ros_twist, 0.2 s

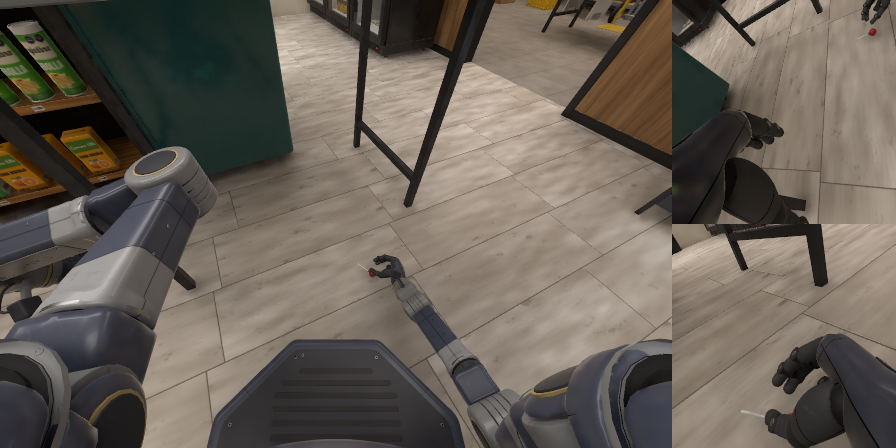R 530 -141 74, 42 67 -61, 84 -54 0, 24, tips 15 28 124, 24 67 125, 6 67 125, -10 40 65, -21 39 59. L 334 438 368, -1 0 -100, -84 55 1, 96, tips 15 12 123, 21 -106 124, 4 -106 125, -13 -107 122, -28 -104 102. Base. Head 0 52. Camera 107 0 865, 61 0 -79, 0 -100 0

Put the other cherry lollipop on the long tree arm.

right_twist: {linear: {x: -0.003, y: 0.002, z: -0.079}, angular: {x: 0.00, y: 0.00, z: 0.00}}
right_gripper: {position: 0.038}
right_thumb: {thumb_x: 0.000, thumb_y: -0.011, thumb_z: 0.000}
right_index: {index_x: 0.000, index_y: 0.010, index_z: 0.000}
right_middle: {middle_x: 0.000, middle_y: 0.012, middle_z: 0.000}
right_ring: {ring_x: 0.000, ring_y: 0.000, ring_z: 0.000}
right_little: {little_x: 0.000, little_y: 0.000, little_z: 0.000}
left_twist: {linear: {x: 0.000, y: 0.000, z: 0.000}, angular: {x: 0.00, y: 0.00, z: 0.00}}
left_gripper: {position: 0.096}
left_thumb: {thumb_x: 0.000, thumb_y: 0.000, thumb_z: 0.000}
left_index: {index_x: 0.000, index_y: 0.000, index_z: 0.000}
left_middle: {middle_x: 0.000, middle_y: 0.000, middle_z: 0.000}
left_ring: {ring_x: 0.000, ring_y: 0.000, ring_z: 0.000}
left_little: {little_x: 0.000, little_y: 0.000, little_z: 0.000}
cmd_vel: {linear: {x: 0.000, y: 0.000}, angular: {z: 0.00}}
head: {pan: 0.00, tilt: 0.00}
